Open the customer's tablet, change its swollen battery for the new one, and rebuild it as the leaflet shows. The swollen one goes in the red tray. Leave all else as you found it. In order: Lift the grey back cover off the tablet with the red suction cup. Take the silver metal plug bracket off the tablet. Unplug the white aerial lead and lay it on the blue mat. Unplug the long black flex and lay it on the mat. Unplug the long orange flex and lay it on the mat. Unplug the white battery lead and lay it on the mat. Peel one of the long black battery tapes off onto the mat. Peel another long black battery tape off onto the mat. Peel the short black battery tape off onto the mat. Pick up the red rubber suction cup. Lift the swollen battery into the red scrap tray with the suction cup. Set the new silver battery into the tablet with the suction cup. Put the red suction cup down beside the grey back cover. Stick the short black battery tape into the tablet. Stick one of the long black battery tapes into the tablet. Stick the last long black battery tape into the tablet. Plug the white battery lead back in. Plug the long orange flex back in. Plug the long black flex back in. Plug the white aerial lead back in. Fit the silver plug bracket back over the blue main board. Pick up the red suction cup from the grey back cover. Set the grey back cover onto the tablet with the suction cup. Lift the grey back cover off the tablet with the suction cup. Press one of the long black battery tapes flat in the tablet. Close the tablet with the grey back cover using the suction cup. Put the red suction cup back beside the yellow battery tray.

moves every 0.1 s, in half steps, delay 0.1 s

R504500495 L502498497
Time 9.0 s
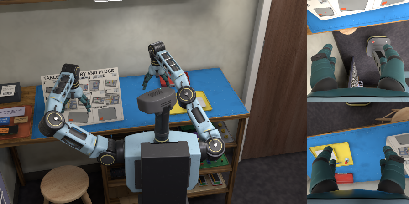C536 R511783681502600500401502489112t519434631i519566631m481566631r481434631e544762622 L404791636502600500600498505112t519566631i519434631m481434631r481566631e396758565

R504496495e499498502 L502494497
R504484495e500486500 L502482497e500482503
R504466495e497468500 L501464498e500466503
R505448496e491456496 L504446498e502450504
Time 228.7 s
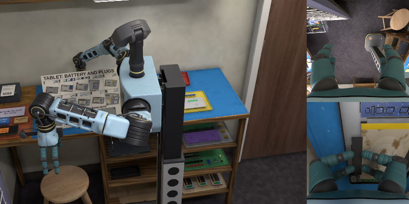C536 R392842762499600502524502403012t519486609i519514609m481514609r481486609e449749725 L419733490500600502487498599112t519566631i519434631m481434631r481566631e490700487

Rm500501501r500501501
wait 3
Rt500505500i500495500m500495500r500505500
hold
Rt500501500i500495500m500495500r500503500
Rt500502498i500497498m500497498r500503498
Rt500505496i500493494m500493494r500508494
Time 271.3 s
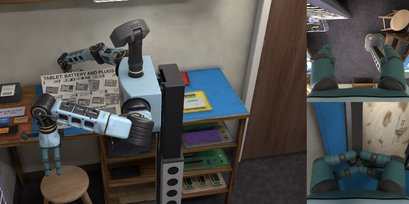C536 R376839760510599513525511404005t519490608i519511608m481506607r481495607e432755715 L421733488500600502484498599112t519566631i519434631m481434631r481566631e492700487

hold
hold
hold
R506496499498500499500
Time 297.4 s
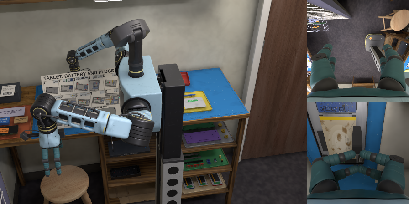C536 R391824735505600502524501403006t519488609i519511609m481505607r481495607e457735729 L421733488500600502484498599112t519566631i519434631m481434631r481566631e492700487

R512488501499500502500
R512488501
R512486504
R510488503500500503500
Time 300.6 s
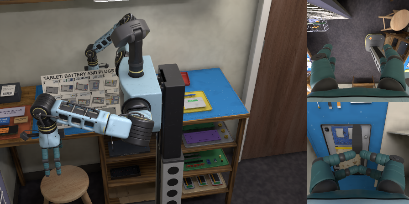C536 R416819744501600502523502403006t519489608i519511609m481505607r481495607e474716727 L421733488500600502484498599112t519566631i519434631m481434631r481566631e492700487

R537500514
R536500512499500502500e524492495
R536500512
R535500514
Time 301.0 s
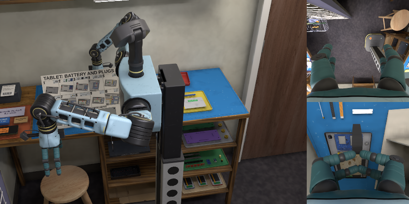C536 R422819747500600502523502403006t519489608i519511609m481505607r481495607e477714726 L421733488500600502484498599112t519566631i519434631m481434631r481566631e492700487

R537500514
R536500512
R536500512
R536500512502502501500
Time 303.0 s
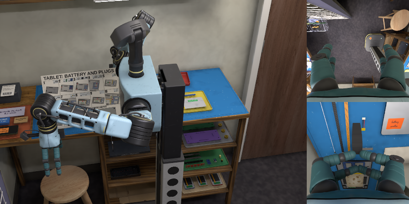C536 R451822756496600501523502403006t519489608i519511609m481505607r481495607e492710721 L421733488499600502484498599112t519566631i519434631m481434631r481566631e492700487

R534508508502500501500
R531510506
R525516504500500503500
R516522502
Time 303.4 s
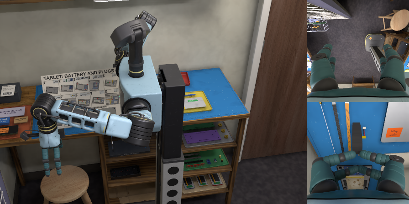C536 R456824757496600502523503403006t519489608i519511609m481505607r481495607e494710721 L421733488499600502484498599112t519566631i519434631m481434631r481566631e492700487

R509530502
R506532502
R502534501499500502500
R501534498
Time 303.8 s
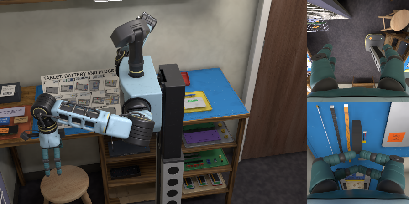C536 R457829757495600501523502403006t519489608i519511609m481505607r481495607e493714723 L421733488499600502484498599112t519566631i519434631m481434631r481566631e492700487

R498534499
R497534498502500501500
R492532497
R488532496
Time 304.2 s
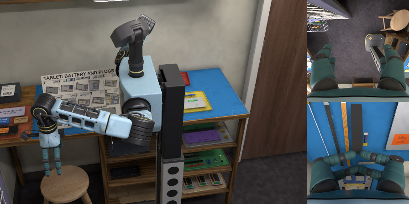C536 R457834757494600501523502403006t519489608i519511609m481505607r481495607e490717725 L421733488499600502484498599112t519566631i519434631m481434631r481566631e492700487

R485528496
R487526497
R490522497e490520507
R492520497e492518507
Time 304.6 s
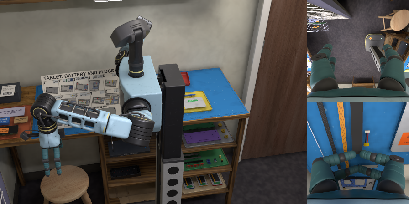C536 R454839757494600501523502403006t519489608i519511609m481505607r481495607e487720726 L421733488499600502484498599112t519566631i519434631m481434631r481566631e492700487

Re496512505
hold
hold
hold
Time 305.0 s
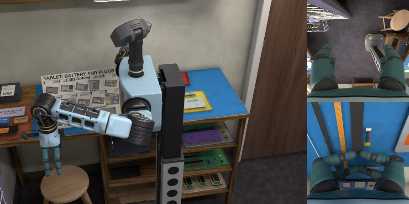C536 R454841756494600501523502403006t519489608i519511609m481505607r481495607e487722727 L421733488499600502484498599112t519566631i519434631m481434631r481566631e492699487

hold
R500500500
R500502500
hold
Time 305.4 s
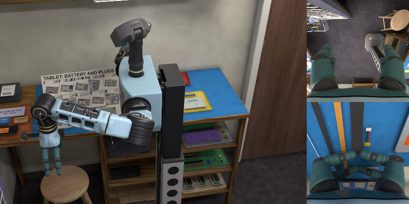C536 R454841756494600501523503403006t519489608i519511609m481505607r481495607e487722727 L421733488499600502484498599112t519566631i519434631m481434631r481566631e492699487

R502504501
R502504501
R503504500
R501504498
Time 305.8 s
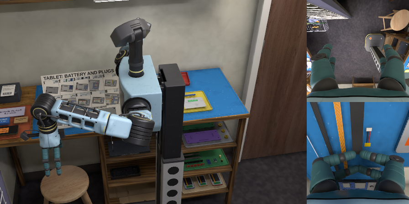C536 R454842756494600501522503403006t519489608i519511609m481505607r481495607e486722727 L421733488499600502484498599112t519566631i519434631m481434631r481566631e492699487

R500504500
R500506500
hold
R501504498
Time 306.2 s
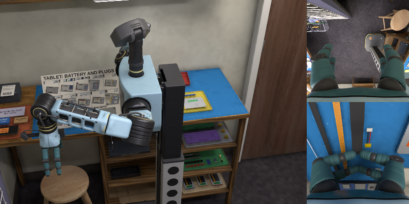C536 R453843756494600501522503403006t519489608i519511609m481505607r481495607e486723727 L421733488499600502484498599112t519566631i519434631m481434631r481566631e492699487

R501504498
hold
R501500498
hold
hold
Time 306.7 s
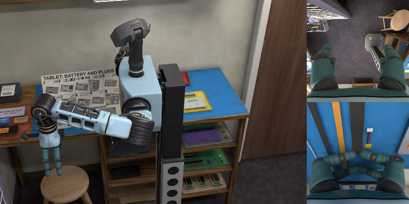C536 R453843756494600501523503403005t519489608i519511609m481505607r481495607e485723728 L421733488499600502484498599112t519566631i519434631m481434631r481566631e492699487

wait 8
R500502500
hold
hold
hold
Rm500492494
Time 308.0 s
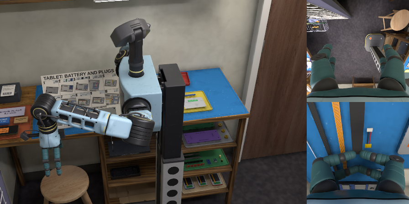C536 R453843756494600501523503403005t519489608i519511609m481505607r481495607e485723728 L421733488499600502484498599112t519566631i519434631m481434631r481566631e492699487

Rt500505497i500492494m500495496r500505496
Rt500500499i500498497m500503499r500497499
Rt500496501i500504500m500509502r500491502
Ri500505500m500509502r500491502
Rt500495502i500506501
R501498498t500495503i500506501
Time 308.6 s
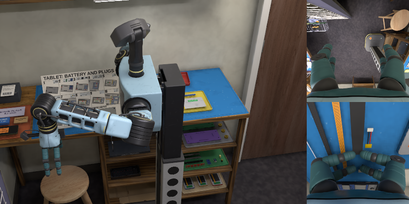C536 R453844756494600501523503403010t519486608i519513608m481514609r481486609e485723728 L421733488499600502484498599112t519566631i519434631m481434631r481566631e492699487

Rt500495503
Rt500498501i500505502m500501500
Ri500500501
Ri500499500
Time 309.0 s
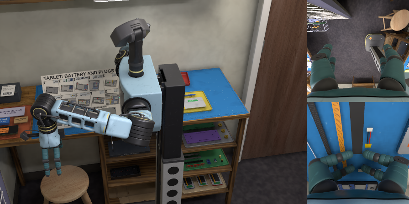C536 R453843756494600501523503403016t519483609i519516609m481515609r481485609e485723728 L421733488499600502484498599112t519566631i519434631m481434631r481566631e492699487

Rt500501500i500498500
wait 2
R501496498t500501500
R501492498
R503490500
R503488500
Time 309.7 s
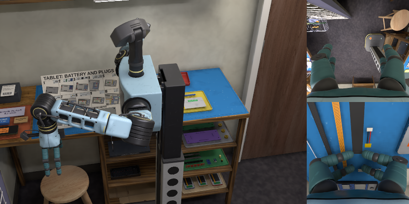C536 R453843756494600501523503403014t519485609i519515609m481515609r481485609e486722727 L421733488499600502484498599112t519566631i519434631m481434631r481566631e492699487

hold
hold
R500498500
hold
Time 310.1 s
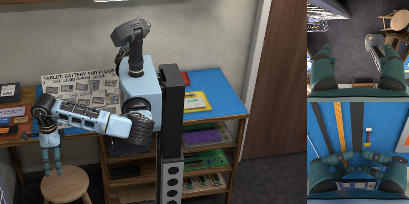C536 R453842756494600501523503403014t519485609i519515609m481515609r481485609e486722727 L421733488499600502484498599112t519566631i519434631m481434631r481566631e492699487

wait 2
R491486496499492502500
R480472493499484502500
R467458490498474499500
R460456487498468499500
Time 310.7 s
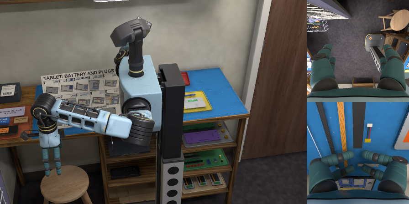C536 R450837755494600500532502405014t519485609i519515609m481515609r481485609e487720726 L421733488499600502484498599112t519566631i519434631m481434631r481566631e492699487

R451464485498462499500
R447474484499460502500
R445486483499458502500
R442492483499458502500
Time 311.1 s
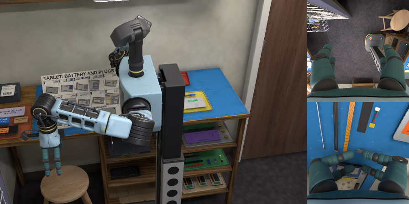C536 R441833753494600498550501413014t519485609i519515609m481515609r481485609e486719727 L421733488499600502484498599112t519566631i519434631m481434631r481566631e492699487

R442494483499458502500e481520508
R442496483499458502500e481520508
R443496482499458502500e478522509
R443496482500458500500e476520509
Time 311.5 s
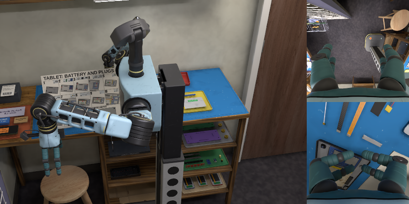C536 R431833750494600496569501428014t519485609i519515609m481515609r481485609e482722728 L421733488499600502484498599112t519566631i519434631m481434631r481566631e492699487

R443496482500460500500
R443496482500460500500
R443496482499460502500
R444496485499458502500
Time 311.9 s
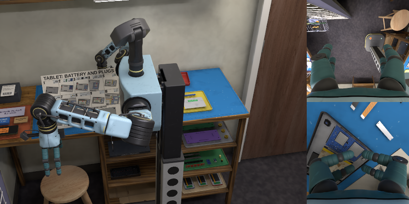C536 R421832746496600495584501446014t519485609i519515609m481515609r481485609e477725729 L421733488499600502484498599112t519566631i519434631m481434631r481566631e492699487

R442496483500458503500
R442494483500458503500
R443494482502458501500
R443494482500458500500
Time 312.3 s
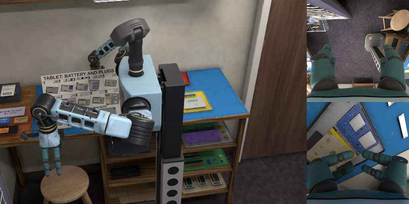C536 R410831743496600493595501467014t519485609i519515609m481515609r481485609e472729730 L421733488499600502484498599112t519566631i519434631m481434631r481566631e492699487

R442496481500458500500
R440500479499460502500
R435504476499462502500
R432510473499466502500
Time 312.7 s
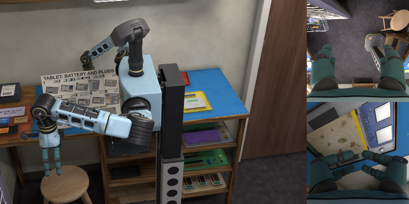C536 R400831739498600492600501490014t519485609i519515609m481515609r481485609e465733730 L421733488499600502484498599112t519566631i519434631m481434631r481566631e492699487

R430514469499468502500
R429516468499470502500
R430516466499470502500
R432518468500472500500
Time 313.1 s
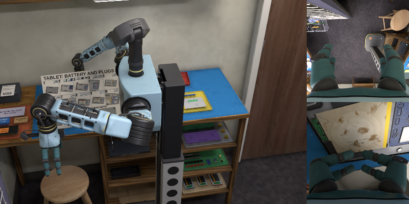C536 R388834734500600491600501508014t519485609i519515609m481515609r481485609e455739728 L421733488499600502484498599112t519566631i519434631m481434631r481566631e492699487

R436518469500474500500
R442520473499478502500
R454522478500484503500
R466524482
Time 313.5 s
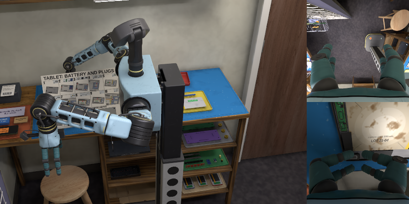C536 R378838729501599490598501522014t519485609i519515609m481515609r481485609e445745725 L421733488499600502484498599112t519566631i519434631m481434631r481566631e492699487

R481516488
R492508494
hold
hold
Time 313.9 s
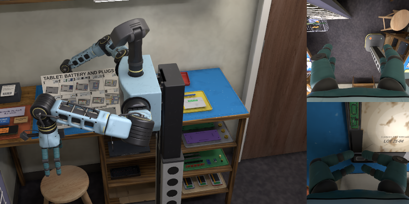C536 R375840727500600490597502523014t519485609i519515609m481515609r481485609e443746723 L421733488499600502484498599112t519566631i519434631m481434631r481566631e492699487

R503500500500500500500
hold
hold
R501498498
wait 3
R502500501
R502502501
hold
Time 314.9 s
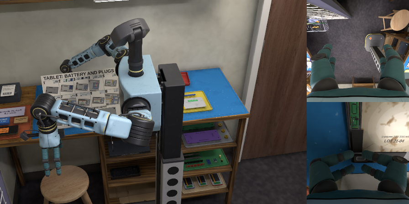C536 R375840727501600490597502523014t519485609i519515609m481515609r481485609e443747723 L421733488499600502484498599112t519566631i519434631m481434631r481566631e492699487

R503504500
hold
R501504498
R501504498
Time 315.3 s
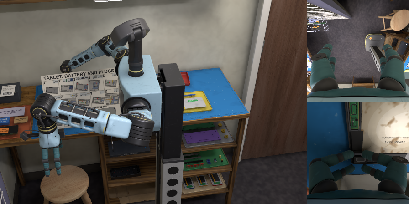C536 R375841727501600490597502523014t519485609i519515609m481515609r481485609e442747723 L421733488499600502484498599112t519566631i519434631m481434631r481566631e492699487

R501504498
R501504498
R503504500
R503498500
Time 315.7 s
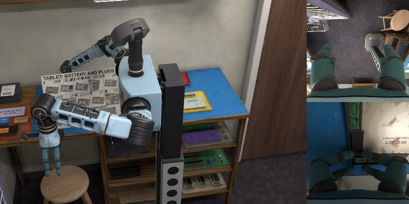C536 R375841727500600490597502523013t519486609i519515609m481515609r481485609e442747723 L421733488499600502484498599112t519566631i519434631m481434631r481566631e492699487

Rt500499501
hold
hold
Rt500499501
hold
hold
R501500498t500499500
hold
R501502498
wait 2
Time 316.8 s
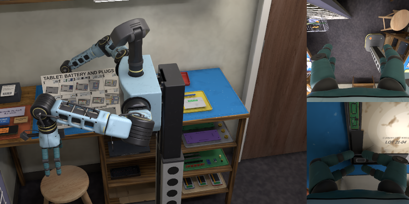C536 R375841727500600490597502523014t519485609i519515609m481515609r481485609e442747723 L421733488499600502484498599112t519566631i519434631m481434631r481566631e492699487

hold
Rt500498501
hold
Rt500498502
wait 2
Rt500504501i500495500m500495500r500505500
hold
Rt500505500i500495500m500495500r500505500
Rt500499500i500500499m500495500r500505500
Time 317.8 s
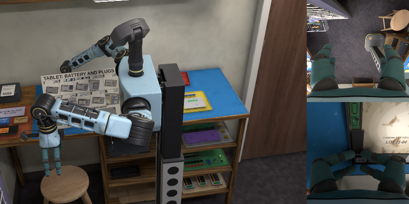C536 R375841727500600491597502523009t519488610i519513610m481511609r481489609e442747723 L421733488500600502484498599112t519566631i519434631m481434631r481566631e492699487

Rt500499499m500495500r500505500
Rm500495500r500505500
Rt500502499i500498499m500499499r500500499
Rt500503499i500495498m500498497r500502497
Rt500505498i500493497m500496496r500504496
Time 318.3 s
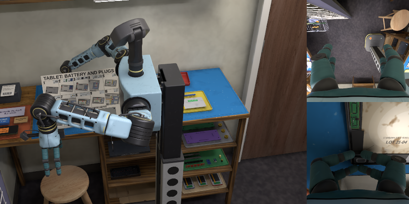C536 R375841727501600490597502523009t519487609i519513609m481507608r481493608e442747723 L421733488499600502484498599112t519566631i519434631m481434631r481566631e492699487

Ri500493496
hold
Rr500503498
hold
hold
Rt500505497i500492495m500496497r500504497
Rt500508495i500488492m500493494r500507494
Rm500492494r500508494
Ri500488491
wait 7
R503502500
R503504500499500502500
hold
hold
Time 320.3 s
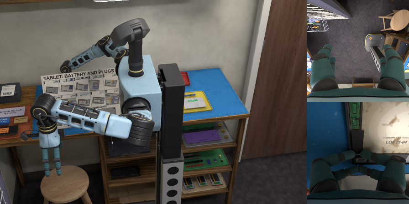C536 R375841727500600490597502523009t519487609i519513609m481505607r481495607e442747723 L421733488499600502484498599112t519566631i519434631m481434631r481566631e492699487

R503504500499500502500
hold
R503504500499500504500
hold
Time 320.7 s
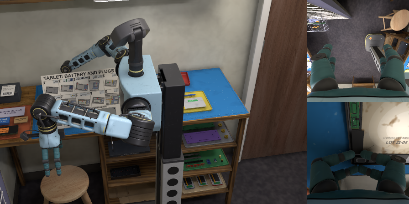C536 R375841727499600490597503523009t519487609i519513609m481505607r481495607e443747723 L421733488499600502484498599112t519566631i519434631m481434631r481566631e492699487

hold
R502504501499500502500
hold
hold
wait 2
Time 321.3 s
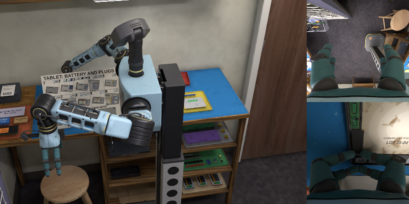C536 R375841727497599490597505523009t519487609i519513609m481505607r481495607e443747724 L421733488499600502484498599112t519566631i519434631m481434631r481566631e492699487

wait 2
R503502500500500500500
R503502500502500501500
hold
R503500500504500501500
hold
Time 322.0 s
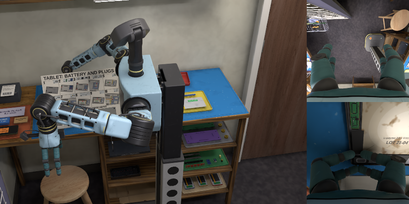C536 R375841727497600492597505523009t519487609i519513609m481505607r481495607e444746724 L421733488499600502484498599112t519566631i519434631m481434631r481566631e492699487

R502498501504500501500
R502498501504500501500
R503500500504500501500
R503500500504500501500
